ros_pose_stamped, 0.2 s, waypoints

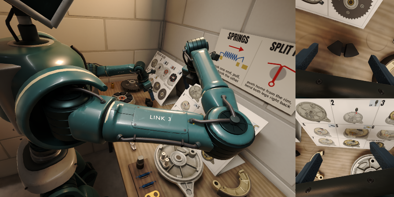R 536 -229 1154, 42 0 -91, 0 -100 0, 102. L 568 122 947, 35 -7 -93, -21 -98 0, 108. Base. Camera 11 -512 1454, 55 64 -54, 78 -62 7
right_pose: {position: {x: 0.5363, y: -0.2293, z: 1.1543}, orientation: {x: 0.977, y: 0.002, z: 0.215, w: 0.002}}
right_gripper: {position: 0.1016}
left_pose: {position: {x: 0.5682, y: 0.1222, z: 0.9472}, orientation: {x: 0.978, y: -0.102, z: 0.183, w: 0.019}}
left_gripper: {position: 0.1076}
base: {forward: 0.0000, left: 0.0000, turn_left: 0.000}

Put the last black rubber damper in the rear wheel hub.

right_pose: {position: {x: 0.5363, y: -0.2294, z: 1.1545}, orientation: {x: 0.977, y: 0.002, z: 0.215, w: 0.002}}
left_pose: {position: {x: 0.5687, y: 0.1227, z: 0.9337}, orientation: {x: 0.978, y: -0.102, z: 0.183, w: 0.019}}
base: {forward: -0.0001, left: -0.0002, turn_left: 0.000}
